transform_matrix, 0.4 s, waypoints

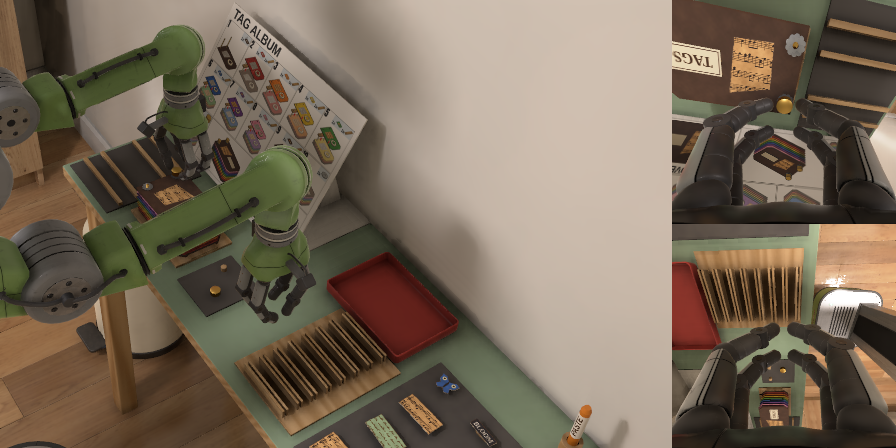R 476 -204 161, 0 0 -100, -100 -7 0, 7, tips 19 -12 146, 18 12 147, -18 12 147, -18 -12 147. L 535 229 79, 0 0 -100, -21 98 0, 24, tips 19 20 147, 18 -20 146, -18 -20 147, -18 20 147. Base. Camera -11 -1001 1239, 43 58 -70, 84 -53 8
right matrix: 0.069 -0.998 0.003 0.476 -0.998 -0.069 0.002 -0.204 -0.002 -0.003 -1.000 0.161; gripper: 0.007; thumb: 0.019 -0.012 0.146; index: 0.018 0.012 0.147; middle: -0.018 0.012 0.147; ring: -0.018 -0.012 0.147
left matrix: -0.977 -0.213 0.001 0.535 -0.213 0.977 -0.001 0.229 -0.001 -0.001 -1.000 0.079; gripper: 0.024; thumb: 0.019 0.020 0.147; index: 0.018 -0.020 0.146; middle: -0.018 -0.020 0.147; ring: -0.018 0.020 0.147
base: 0.000 0.000 0.000

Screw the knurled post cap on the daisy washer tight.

right index: 0.018 0.011 0.147
left matrix: -0.442 -0.897 0.000 0.525 -0.897 0.442 0.001 0.241 -0.001 0.001 -1.000 0.078; thumb: 0.019 0.021 0.147; middle: -0.018 -0.019 0.147
